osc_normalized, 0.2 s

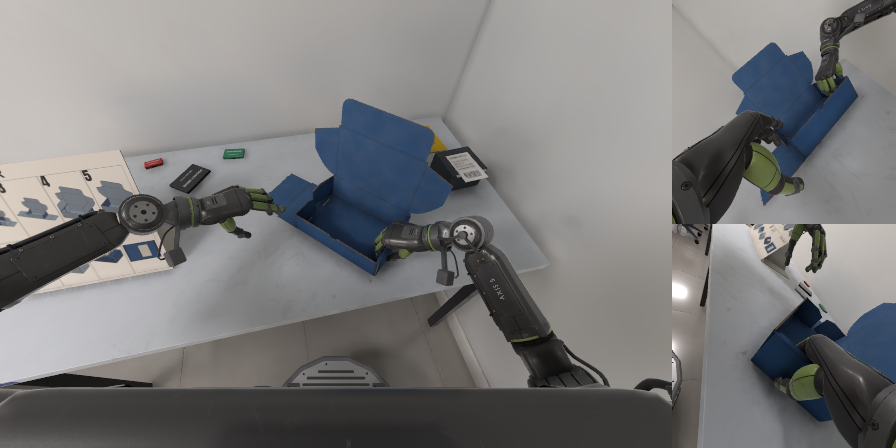R 406 -130 822, 7 16 -99, 40 90 17, 3, tips 15 40 125, 22 59 125, 5 57 125, -13 55 121, -28 53 108. L 441 177 924, 22 -37 -90, -44 79 -44, 74, tips 16 -3 124, 21 -107 124, 4 -76 126, -13 -90 122, -28 -92 108. Base. Head 0 55. Camera 93 1 1417, 57 0 -82, 0 -100 0

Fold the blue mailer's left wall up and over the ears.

[0.033, -0.121, 0.002, -0.001, 0.006, 0.167, 1.00, 0.000, 0.000, 0.000, 0.000, 0.000, 0.000, 0.000, 0.000, 0.000, 0.000, 0.000, 0.000, 0.000, 0.000, 0.000, -0.121, 0.049, -0.054, -0.059, -0.034, 0.014, -0.54, 0.000, 0.000, 0.000, 0.000, 0.000, 0.000, 0.000, 0.000, 0.000, 0.000, 0.000, 0.000, 0.000, 0.000, 0.000, 0.000, 0.000, 0.000, 0.000, 0.000]
